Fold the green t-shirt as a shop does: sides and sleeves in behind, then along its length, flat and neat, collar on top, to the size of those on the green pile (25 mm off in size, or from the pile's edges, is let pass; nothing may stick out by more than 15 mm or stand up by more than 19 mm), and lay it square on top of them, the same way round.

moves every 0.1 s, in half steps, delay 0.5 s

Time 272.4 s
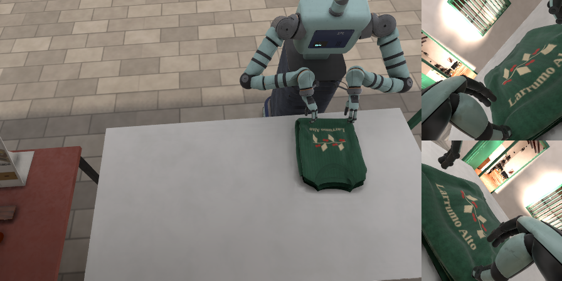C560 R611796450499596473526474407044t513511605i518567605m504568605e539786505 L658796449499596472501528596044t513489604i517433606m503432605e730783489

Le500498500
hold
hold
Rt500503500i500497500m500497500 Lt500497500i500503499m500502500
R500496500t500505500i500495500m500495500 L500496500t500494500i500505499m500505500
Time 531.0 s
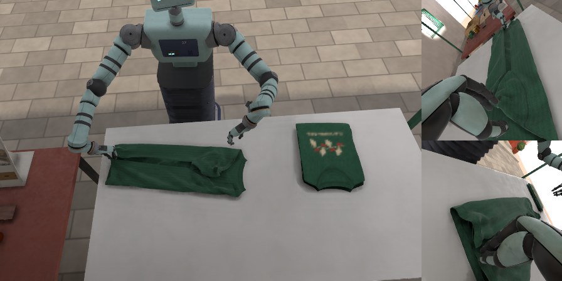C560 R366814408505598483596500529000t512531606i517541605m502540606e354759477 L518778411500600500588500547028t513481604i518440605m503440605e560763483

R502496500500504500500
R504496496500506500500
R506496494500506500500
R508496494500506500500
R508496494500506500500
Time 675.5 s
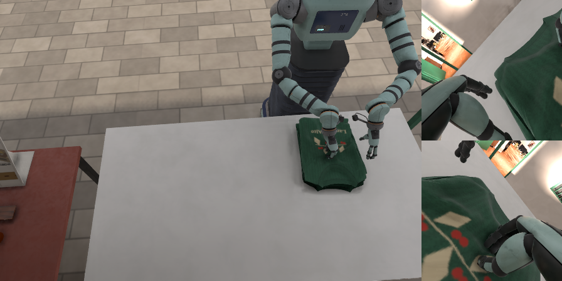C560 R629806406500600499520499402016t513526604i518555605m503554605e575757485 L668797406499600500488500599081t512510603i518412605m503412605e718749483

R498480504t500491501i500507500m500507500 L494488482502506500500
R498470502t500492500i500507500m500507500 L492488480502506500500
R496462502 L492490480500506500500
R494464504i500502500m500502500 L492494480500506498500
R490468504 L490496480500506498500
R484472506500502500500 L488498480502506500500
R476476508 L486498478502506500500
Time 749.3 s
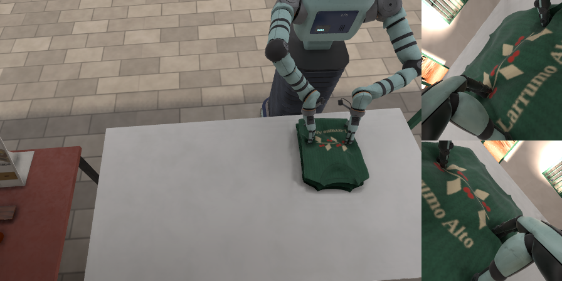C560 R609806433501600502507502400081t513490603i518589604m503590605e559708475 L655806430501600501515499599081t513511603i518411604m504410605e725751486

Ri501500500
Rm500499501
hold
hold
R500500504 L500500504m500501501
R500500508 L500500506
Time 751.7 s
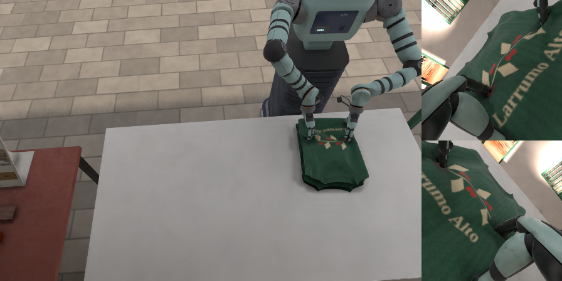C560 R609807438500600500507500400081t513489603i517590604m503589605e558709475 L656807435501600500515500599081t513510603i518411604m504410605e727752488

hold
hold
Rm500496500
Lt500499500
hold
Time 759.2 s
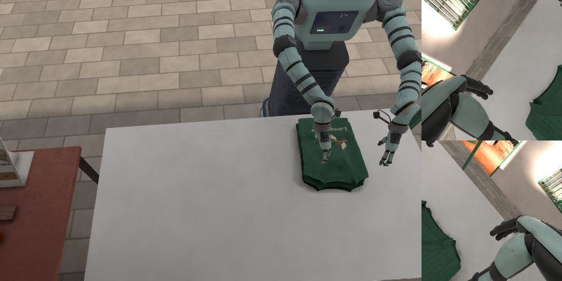C560 R603764387500600500513500401077t513494604i518582605m503585605e565701474 L663764384501600499518500598078t513506604i518416605m504414606e704727472

R513512564502494500500t500506500i500495500m500495500 L489512564502506500500t500495500i500504500m500505500
R513512564t500505500i500495500m500495500 L487514564t500495500i500504500m500505500
R513516562500496500500t500505500i500495500m500495500 L485516562502504502500t500495500i500504500m500505500
R511520560500496500500t500505500i500495500m500495500 L485518560502504500500t500495500i500504500m500505500
R511522560502496500500t500505500i500495500m500495500 L485522560502504500500t500496500i500505500m500505500
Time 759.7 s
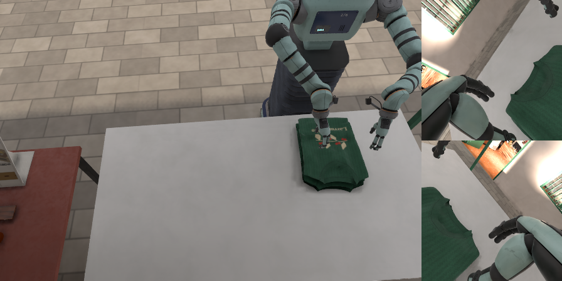C560 R607767405501600499516499401061t513503604i518575605m503577605e557691478 L661767402500600499522501598064t513498604i518423605m504420605e719734477

R511524558502496500500i500495500m500495500e496504500 L485524560502504500500t500496500i500505500m500505500
R511528558500496500500t500504500i500495500m500495500 L485526558502504500500t500496500i500505500m500505500
R513530558500496500500t500504500i500495500m500495500 L485528558500504500500t500496500i500505500m500505500
R513530556502496500500t500504500i500495500m500495500 L483530558500504500500t500496500i500505500m500505500
R511526550502496500500t500504500i500495500m500495500 L485526550502504500500t500496500i500505500m500505500
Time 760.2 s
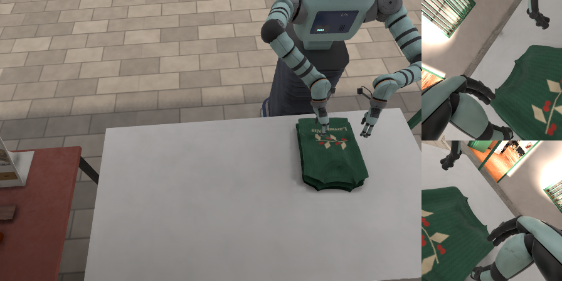C560 R611772421501600499520499402046t513510604i518568605m503570605e553689481 L657772419500600499526501597050t513491604i518429605m504428605e726738481

R506514530t500504500i500495500m500495500 L492514528t500496500i500506500m500505500
Rt500504500i500495500m500495500 Lt500496500i500505500m500506500
Rt500504500i500495500m500495500 Lt500496500i500506500m500506500
Rt500504500i500495500m500495500 Lt500496500i500506500m500506500
Rt500504500i500495500m500495500 Lt500496500i500506500m500506500
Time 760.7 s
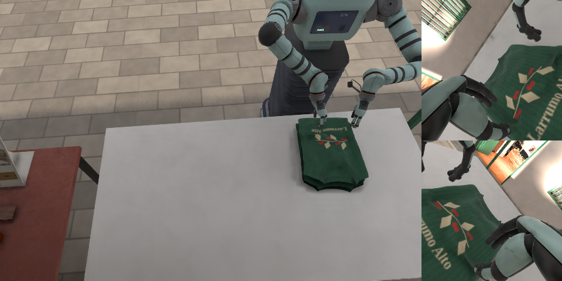C560 R614780436501600499524499403033t513516604i518560605m503563605e551693480 L653780434500600499529501596037t513485604i518436605m504435606e729745485

Rt500504500i500494500m500495500 Lt500496500i500506500m500506500
Rt500504500i500494500m500495500 Lt500496500i500506500m500506500
Rt500504500i500494500m500495500 Lt500496500i500506500m500506500
Rt500505500i500494500m500495500 Lt500495500i500506500m500506500
Rt499505500i500495500m500495500 Lt500495500i500506500m500506500
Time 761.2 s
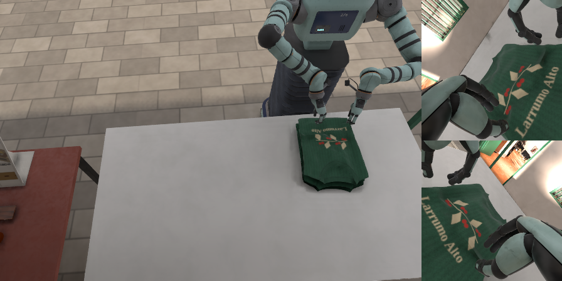C560 R615782440501600500525500403020t513521604i518553605m503555605e551694480 L652782438500600500530500595023t513480604i518444606m504443606e729746486

Rt499505500m500495500 Lt500495500i500506500m500506500
Rt500505500m500495500 Lt500495500
R500500504t500505500 L498500506t499495500m500503499
R500510512t500505500 L496510512t499495500
R500518518t500503499i500498499m500499499 L496518518t500494500
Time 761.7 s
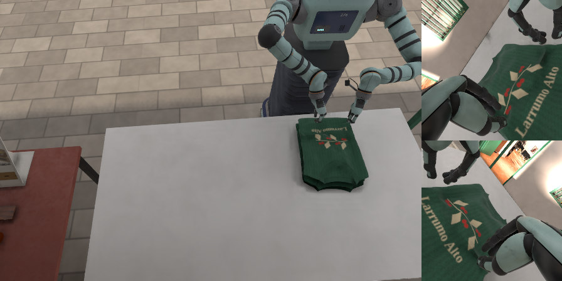C560 R615782440501600500525500403007t513527605i518545606m503548605e551694480 L652782438500600500530500595009t513474605i518453606m504452606e729746486

R502520520t501513495i499491497m500496498 L496520520t501494498i500504499m500502499
R502522520t503524488i498483492m501492495 L496520520t502482492i499512495m500505497
R502522520500500502500t505534479i497476486m501488493 L498522520t503474486i498518491m500509495
R502522518e508518494 L498524518t503475487
R502522516e508518494 L496522516t505474485i495516491m501509495
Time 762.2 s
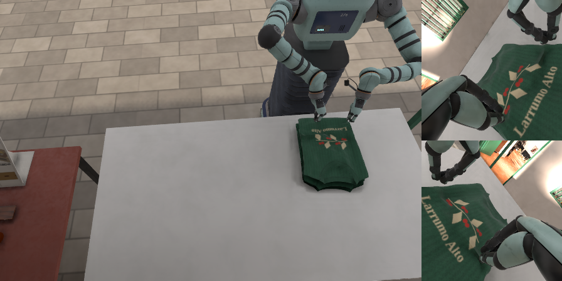C560 R615784441501600500525500403000t513533605i518543606m503542605e551695480 L652783439500600500530500595000t513468605i518458605m504458605e729747486

R502522514t506528482e508520494 L496522516t506474483i497519489m502509495
R502524516 L498524516i497519488m502510494
R504524514 L498524516
R504524514 L498524516t504483491i498513493m500507496
R502524514 L498524514t504485492i498511494
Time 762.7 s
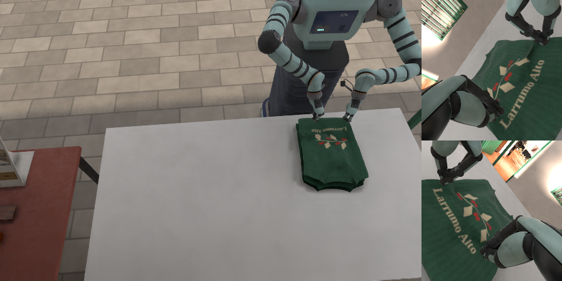C560 R615790445500600500525500403000t511540602i518538604m504540604e551701478 L651790443500600500530500595000t511458602i518463604m502461604e730751489

R502526510 L498526512t506475483i497519488m501510494
R502526506 L498526506t506478486i498516490m502508495
R500526504 L500526502t506476484i497518489m502509495
R500522502 L500524502t506476484m501510494
R500512502i497479487m501489494 L500512502i497518489m501513494
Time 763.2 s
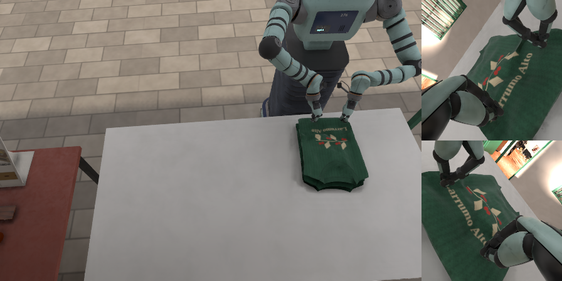C560 R616798449500600500525500403000t511540602i518538604m504540604e553707477 L651797447500600500530500595000t512457601i518463604m503460604e729756492

hold
Lm501513493
hold
Li497518488
hold
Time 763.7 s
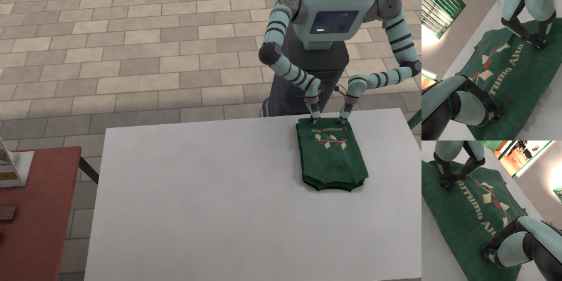C560 R617805450500600500525500403000t511540602i518538604m504540604e553714476 L650805448500600500530500595000t512455600i517465603m504460604e729760494

hold
Li497517489
L502498502
hold
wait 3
R500498502
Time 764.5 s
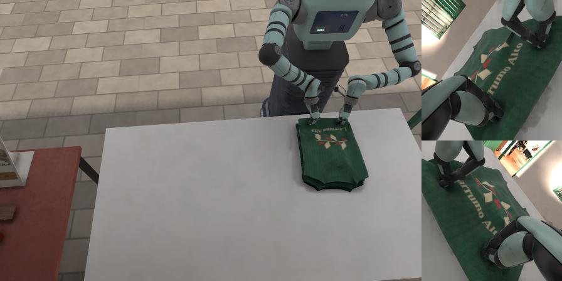C560 R617806450500600500525500403000t511540602i518537604m503539604e553714476 L650806448500600500530500595000t511455600i517466602m503462605e729760494

R500500502 L500498502
R500502502 L500500502
R500502502
R500502502
R498502502
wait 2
R500500502
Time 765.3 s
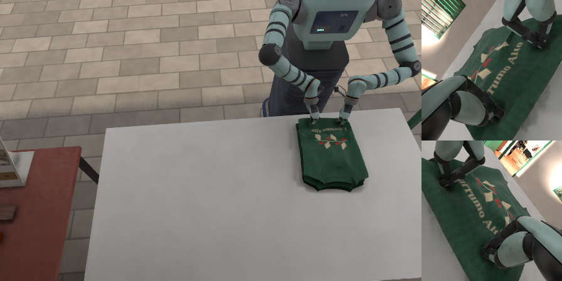C560 R617806450500600500525500403000t511540602i518537604m503539604e554715476 L651806448500600500530500595000t511455600i517465603m503462605e729760495

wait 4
R500498500 L500498498
R500498496 L500498496
R498500494 L498498496
R498500494 L498498494
R500498494 L500498494
R500498494 L500498494
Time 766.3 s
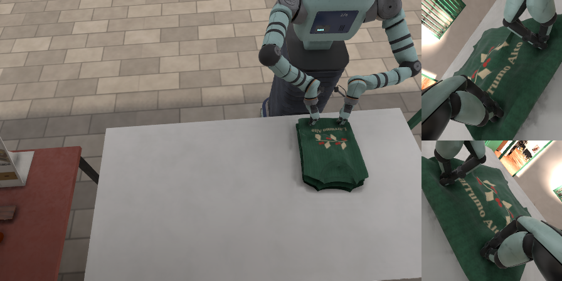C560 R617807450500600500525500403000t511540602i517537604m503539604e554716476 L651806448500600500530500595000t511455600i517465603m503462605e729760495

R500500494 L500498494
R498498494 L500496496
R498498496 L500496496
R500500496 L500498496
L500498498
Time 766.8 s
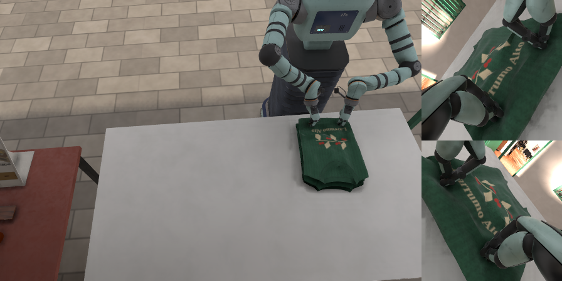C560 R617807448500600500525500403000t511540602i517537604m503539604e554715476 L650806447500600500530500595000t511455600i517465603m503462605e728760494

R500498500
hold
hold
hold
hold
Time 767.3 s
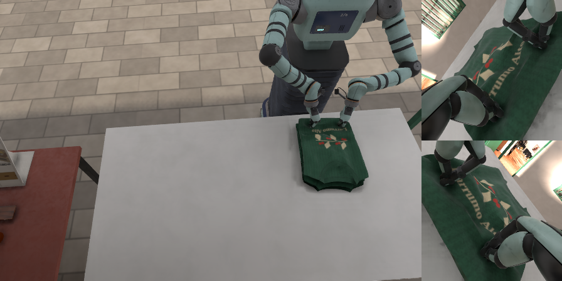C560 R617807447500600500525500403000t511540602i517537604m503539604e554715476 L650806445500600500530500595000t511455600i517465603m503462605e728760493

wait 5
R500494500 L500492500
R500488500 L500486500
R500480502 L500480502
R500472502 L500472504
R500462502 L498462502
R500458504e500464502 L500458502
R498472502 L500472502
R500490502 L500488502t502497499i499502499m501501498
Rt505522488i498486492m501493496
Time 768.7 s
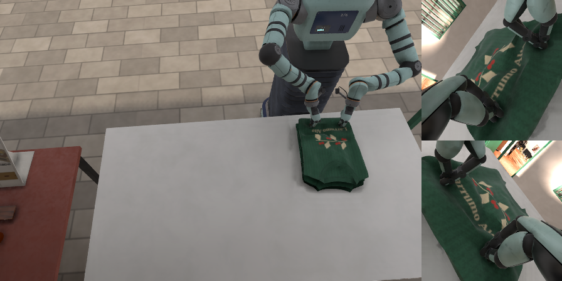C560 R617805446500600500525500403000t511540602i517537604m503539604e554714476 L651804445500600500530500595000t511455600i517465602m503462605e728759493

Lt505482490i498512493m501507495
Rt506524486i498484491m501492495 Lt506477485i498517489m501511493
Rt506529481i497481488m499490494
R500490504t505527483i498483489m499492494 L500492504t505480487i498515491m501509494
R498472506500504500500t503506498i500502501m500509502 L500474506500498500500t502500500i500496501m500492501
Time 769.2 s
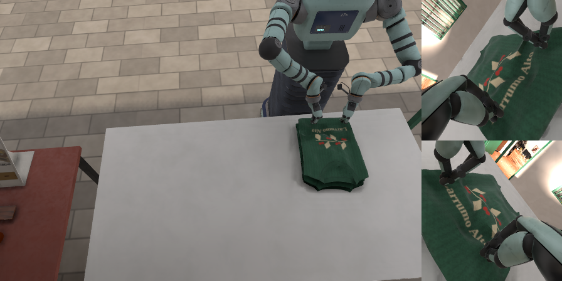C560 R617798446500600500525500403000t511540602i517537604m503539604e553707477 L651797445500600500530500595000t511455600i517465603m503461605e729756491

R496456510500508500500t502470505i501532505m499532504 L502458510500494500500t500535507i503467506m498465504
R496452514500510500500t500452503i501548502m501548502 L504454512500494498500t500549505i501451503m499456502
R494454516500510500500t500453502i501541500 L506454514500494498500t499550505i501452501m498460502
R492456520500510500500t501468496i499528496 L510456518500492500500t502537497i499469496m502480498
R490458522500510502500i499514497m501509498e500462508 L512458522500492500500m502488498e502492498
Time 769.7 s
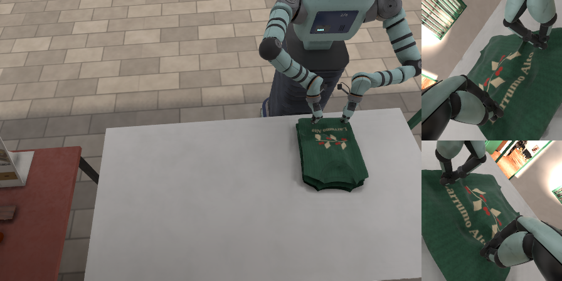C560 R617797446500600500525500403000t511541602i517537603m503539604e553707477 L651797445500600500530500595000t512454600i517465603m503461604e729756491

R488460526500510502500t502493498 L512460524500492500500i499494498e510478494
R488458528500512500500 L514460526500490500500
R488458530500512500500 L514460528500490498500
R488460530500510500500 L514460528500492498500
R488460528500510502500 L512462528500494500500
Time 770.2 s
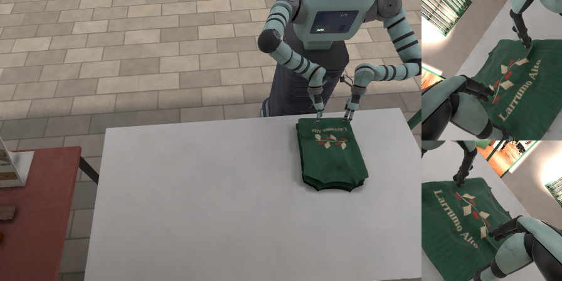C560 R615786450500600500516500401075t511497605i519582606m503586607e551698479 L652785448500600500524500597071t511500606i519417606m501417607e730751489

R490460528502508502500 L512462526502494500500
R490460528502508500500 L512460526502494500500
R492460528500508500500 L510460528500494500500
R492460530500508502500 L510462528500494498500
R492462532500508502500 L508462528502494498500
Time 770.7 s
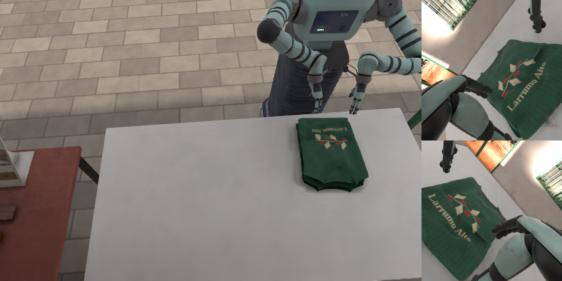C560 R612775457500600499506499400081t513490603i518589604m503589606e549689482 L656775455500600499516501599081t513511603i518412605m503410606e733745488

R492462532500506500500 L508462530502492500500
R494466528500506500500 L508466528500494500500
R496480516 L504480516
L500492506
hold
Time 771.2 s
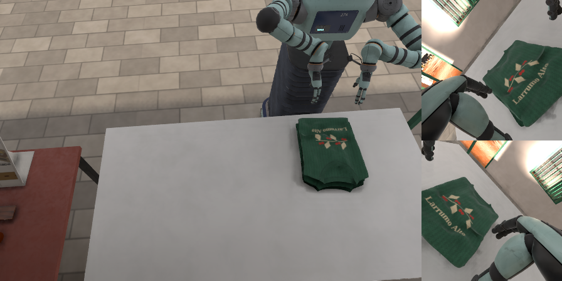C560 R610765465500600500498500400081t513490603i518589604m503589606e548679487 L659765462500600499511501599081t513511603i518412605m503410606e735736485

hold
hold
R500496504
hold
L498496504
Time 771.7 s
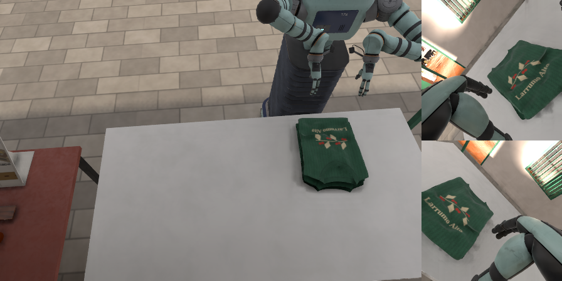C560 R608758470500600499494499400081t513490603i518589604m503589606e548674491 L661759467500600499507501600081t513511603i518412605m503410606e736727484

hold
hold
hold
hold
hold
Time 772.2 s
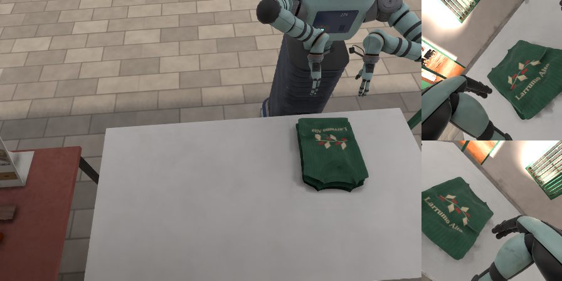C560 R608758470500600500494500400081t513490603i518589604m503589606e548674491 L661759466500600500507500600081t513511603i518412605m503410606e736727484

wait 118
R500504476 L500504478
R499512452 L499512452e496544508
R499518444 L499516442500498500500
R499518442500498500500 L501518442
R499518444 L501518444
R499518446e502524486 L499518446
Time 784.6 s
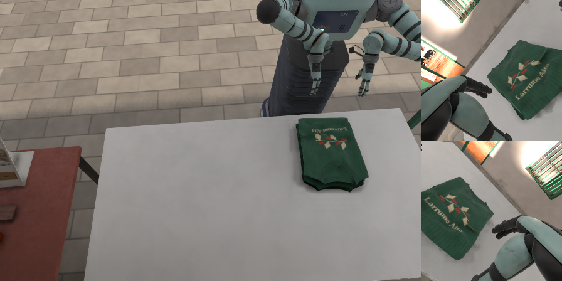C560 R609758470500600500494500400081t513490603i518589604m503589606e548674491 L661759467500600500507500600081t513511603i518412605m503410606e736727483

R499518448500498498500e504522488 L499518446
R499518448 L499520446498498500500
R499522448 L499522446
R499520446 L499520444
R499522446498498500500 L499522446
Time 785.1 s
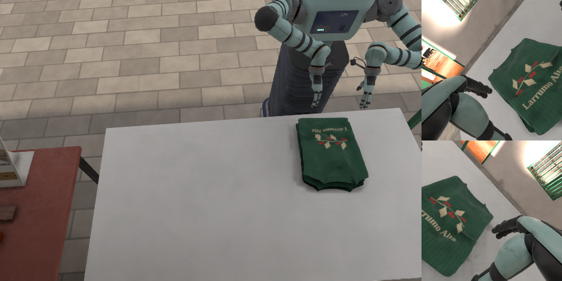C560 R608763454499600500495500400081t513490603i518589604m503589606e547681487 L661763451500600501506499600081t513511603i518412605m503410606e735736485

R499522448 L499522448
R499522450 L499522448
R501524450 L499522448498498502500
R499524448500498500500 L499524448
R499524448 L499524446
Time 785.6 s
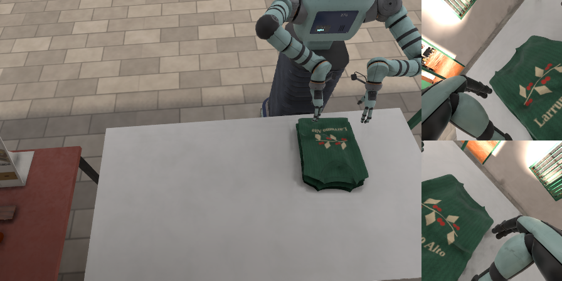C560 R608770439500600501496501400081t513490603i518589604m503589606e548687483 L660770436501600501505499600081t513511603i518412605m503410606e730742484

R499524448498498498500 L497524446500500500500
R501526448498498498500e524534486 L499526446
R501526448e532536484 L499526448498498500500
R501528448498498500500e532538486 L499526448
R501530450 L497530450
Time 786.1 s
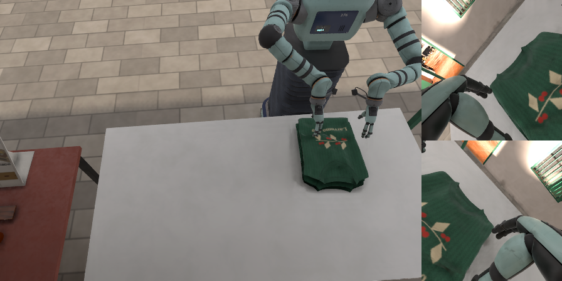C560 R608777424499600501497501400081t513490603i518589604m503589606e552695479 L660777421500600501504499600081t513511603i518412605m503410606e725745483

R501530452498498500500 L497532452
R499532456 L499532454
R497536458 L497534458498498500500
R497540462498498500500 L497538462
R500544468 L498544466
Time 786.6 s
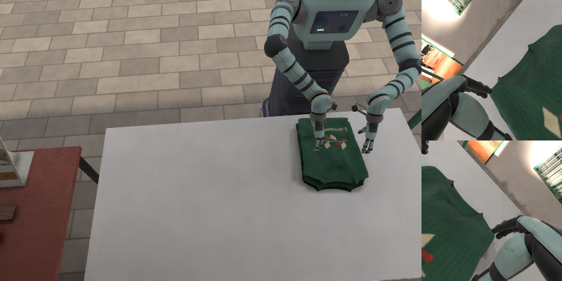C560 R608785409500600502499502400081t513490603i518589604m503589606e559704475 L660785406500600502504498600081t513511603i518412605m503410606e715745480

R502548480 L498548480
R500550492 L500550494
R500530500 L502530502
hold
hold
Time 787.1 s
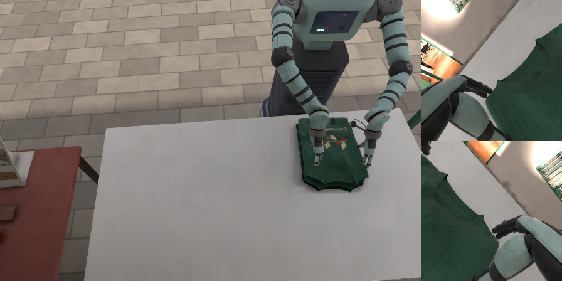C560 R607796396499600502500502400081t513490603i518589604m503589606e567718473 L659796393500600502503498600081t513511603i518412605m503410606e702744477

R500496504500500500500
R500498504
hold
L500496504
hold
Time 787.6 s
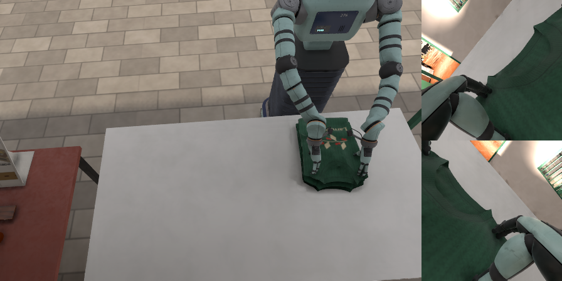C560 R607806393500600501501501400081t513489603i518589604m503589606e573728473 L659806390500600501503499600081t513511603i518412605m503410606e694746477

hold
R500496506
hold
hold
Rt500500499
hold
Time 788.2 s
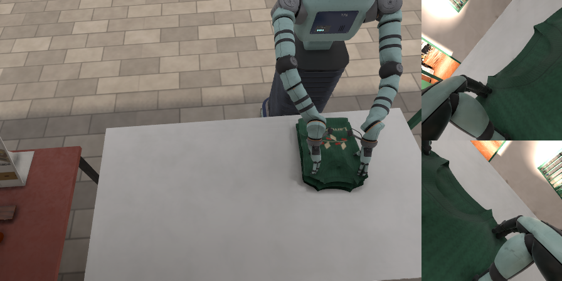C560 R607806393500600502501502400081t513490603i518589604m503589606e573728473 L659806390500600501503499600081t513511603i518412605m503410606e694745477

R500498504t500500499 L500498504
R500500504t500501500 L500500504
R500502504t500502501
R500502504t501504501 L502498504
R500502504t501505501
R500502504t501505501 L500498506
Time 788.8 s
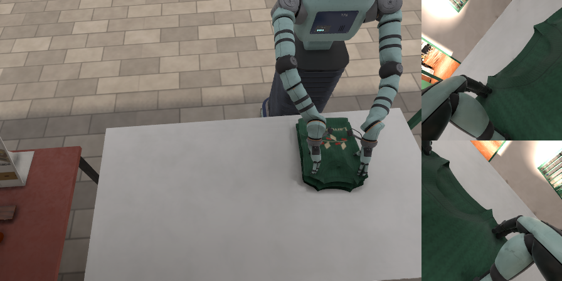C560 R607806393500600501501501400081t513490602i518589604m503589606e573728473 L659806390500600501503499600081t513511603i518412605m503410606e694745477

Rt501505501 Lt500499500
R500500504t501504501 L500500504
R500502504t501503501
hold
R500500502t501502500
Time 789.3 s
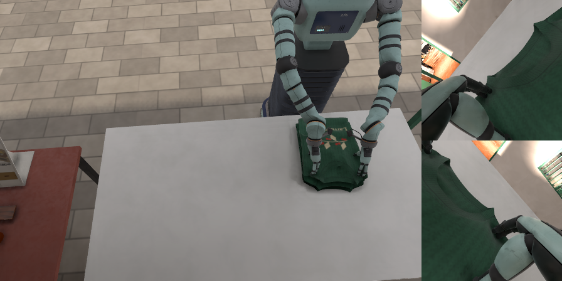C560 R607807393500600502501502400081t513492603i518589604m503589606e573729474 L659807389500600501503499600081t513511603i518412605m503410606e693745477

Lt501499500m500500499
Rm500501499
Rt501503501
Lt501499500
hold
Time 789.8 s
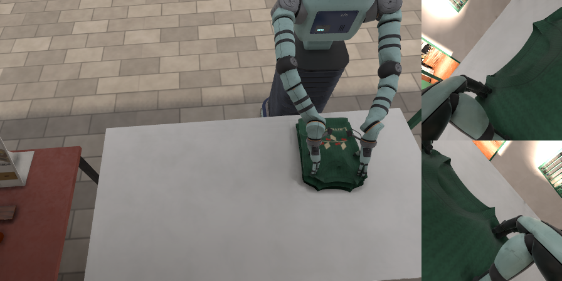C560 R607807393500600502501502400081t513492603i518589604m503589606e574730474 L659807390500600501503499600081t512511603i518412605m503410606e692746477

Rt502503501 Lt501498500
hold
Lt501497501
Rt502502500 Lt501496501
Lt501495502
Lt501496501
Rt502503501m500500501 Lt501498500
hold
Lt500499500m500500501
Rm500499500
hold
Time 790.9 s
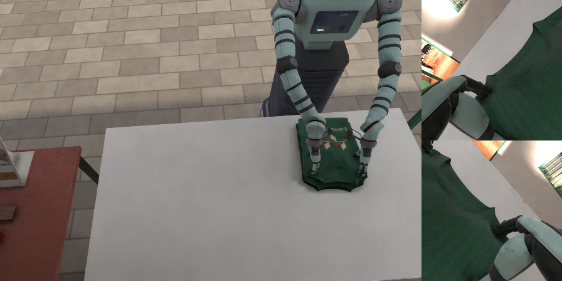C560 R607807393500600502501502400081t513492603i518589604m503590605e574730474 L659807390500600501503499600081t513507603i518412605m503410605e692746477

Rt501503500
hold
Rt501502500
Lm500501500
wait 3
Lm500501499
hold
hold
Lm500499500
Lt499499500
hold
R502500502t502502501 L502498504
R504500502 L504498504
R504500502 L504498504500498500500
R506500502498498500500 L504498504t500499500
R506500502 L504498504
R506500502 L504498504500498500500i500498499
R508500504500498500500 L504498504
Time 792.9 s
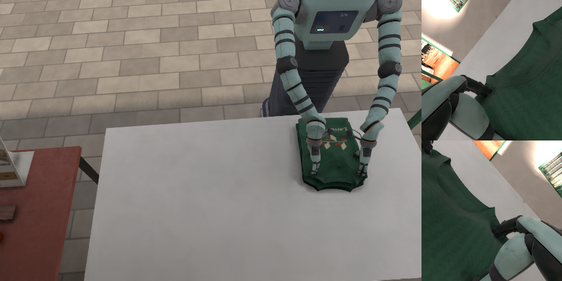C560 R607807393500600502501502400081t513492603i518589604m503590605e574730474 L659807390500600501503499600081t513507603i518412605m503410605e692746477

R508500504t504503500 L504498504
R508500502 L506498504500498500500
R508500502 Li500496499
R506500502498500498500t504502501 L504498504t498499501
hold
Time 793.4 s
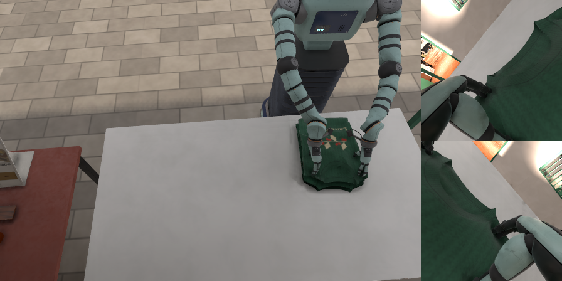C560 R608807393500600501502501400081t512491603i518589604m503589605e575730474 L659807390500600501501499600081t514506603i518412605m503410605e693746477

Li500499500
Lt498500499i500501500
Lm500501501
Rt505502501 Lt498500499
hold
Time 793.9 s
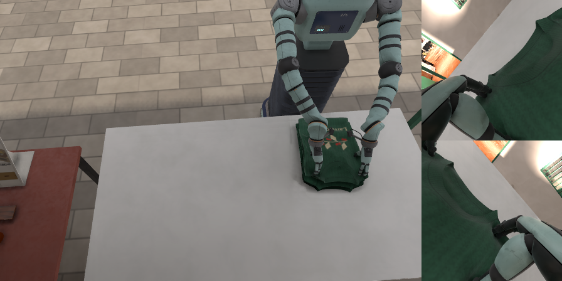C560 R610807393500600502503502400081t513493602i518589604m503589605e576731474 L660807390500600502500498600081t514506603i518410604m503410605e693746477

R502496504t505502500 L502494504
R502492504t505501500 L502488504
R502484504t504501500 L502480504i500496499
R502474504 L502472504i500497499
R496458508t500501500 L504460508t500503500
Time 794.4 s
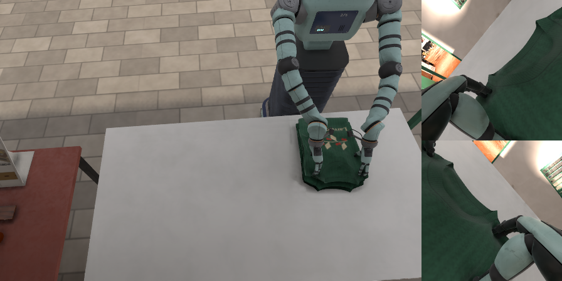C560 R610807393500600502503502400081t513492603i518589604m503589605e576731474 L660807390500600502500498600081t513506603i518413605m503410605e693746477

R492444516t497498500 L506446514t501504501
R486444522500498500500t496496500 L512446520500504500500t501504500
R480452526500496500500 L518452522500510500500
R472460528500494500500e458458505 L526460524498514500500
R468464530500494500500 L530464528498516500500
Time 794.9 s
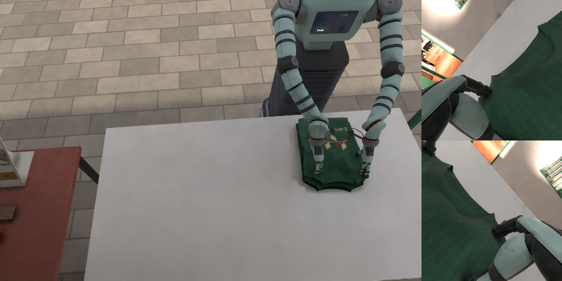C560 R610805392500600501503501400081t517493603i518589604m503589605e574728473 L660804390500600502500498600081t512506603i518411604m503411606e696745477

R466466534500494500500 L532466532500516502500
R465468537500494500500 L532466532500514502500
R467470538500494500500 L530468534500514500500
R473472540500494500500 L525470536502512500500
R477472540500494500500 L523474538502510500500e542488515
